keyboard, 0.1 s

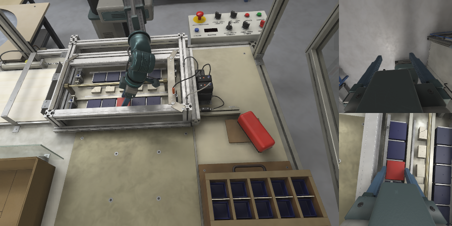R -222 654 453, -48 88 -1, -3 0 100, 52. L 514 682 1437, 0 100 0, 2 0 -100, 80. Camera 704, -5 86 51, 100 5 0

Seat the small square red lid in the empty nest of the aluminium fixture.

R> z15
